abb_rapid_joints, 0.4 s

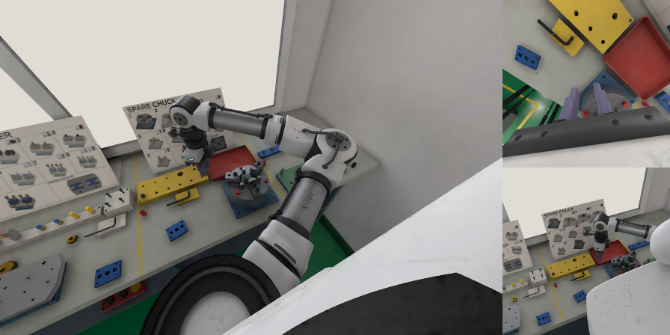R joints 67 96 -81 117 99 -95 -3, 663 -56 1012, 0 0 -100, 81 -58 0, 28. Torso joints 674. Base. Head -26 49. Camera 240 -34 1463, 60 -29 -75, -44 -90 0
MoveAbsJ [66.7,95.8,-80.9,117.4,99.3,-95.4,-2.9], vmax, fine, tool0;
g_MoveTo 27.6;
Set_torso [674.1];
Set_base [0.0,0.0,0.0];
Set_head [-25.8,48.6];

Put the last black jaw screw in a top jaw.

MoveAbsJ [54.5,95.9,-82.0,113.6,98.7,-94.8,-7.5], vmax, fine, tool0;
Set_torso [673.0];
Set_base [-0.1,0.1,0.0];
